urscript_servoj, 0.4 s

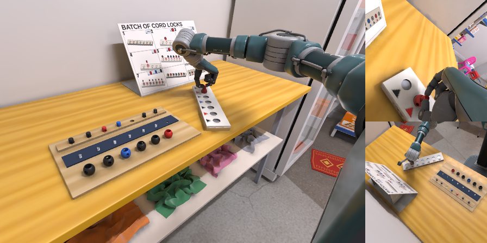R joints 90 40 -93 59 -119 113 -58, 611 -392 40, -7 -2 -100, -33 -94 4, 2, tips 17 34 106, 19 56 107, 7 45 62, -10 43 55, -22 42 50. Torso joints 530. Base. Camera 138 249 367, 57 -62 -53, -71 -70 4
servoj([1.5662, 0.6996, -1.6172, 1.0328, -2.0814, 1.9767, -1.0163])
rq_move(251)
set_thumb([0.017, 0.034, 0.106])
set_index([0.019, 0.056, 0.107])
set_middle([0.007, 0.045, 0.062])
set_ring([-0.010, 0.043, 0.055])
set_little([-0.022, 0.042, 0.050])
set_torso([0.530])
set_base([0.000, 0.000, 0.0000])

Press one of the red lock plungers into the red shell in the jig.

servoj([1.5747, 0.6939, -1.6720, 1.0280, -2.0415, 1.9433, -0.9968])
rq_move(255)
set_thumb([0.017, 0.040, 0.104])
set_index([0.020, 0.049, 0.104])
set_middle([0.007, 0.044, 0.063])
set_ring([-0.010, 0.043, 0.056])
set_little([-0.021, 0.041, 0.051])
set_base([0.000, 0.000, -0.0001])
